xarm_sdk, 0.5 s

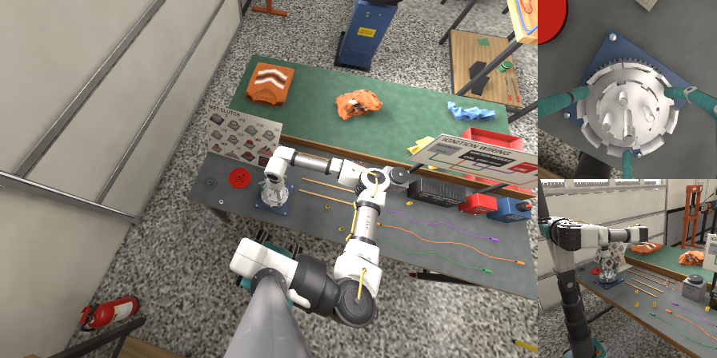R 354 133 74, 0 -1 -100, 19 -98 1, 116, tips 0 -65 199, 55 32 199, -56 32 200. Base. Camera 30 20 1115, 34 15 -93, 41 -91 0
arm.set_servo_cartesian([354.2, 132.9, 74.2, 179.2, 0.1, 11.1])
arm.set_gripper_position(565)
arm.move_thumb(0.0, -65.3, 199.3)
arm.move_index(55.1, 31.9, 199.4)
arm.move_middle(-55.9, 32.2, 199.6)
base.move(0.0, 0.0, 0.0)

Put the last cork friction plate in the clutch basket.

arm.set_servo_cartesian([412.6, 88.2, 88.9, 179.4, -0.3, 8.6])
arm.set_gripper_position(600)
arm.move_thumb(0.0, -67.8, 199.3)
arm.move_index(59.4, 33.6, 199.3)
arm.move_middle(-58.8, 34.1, 199.6)
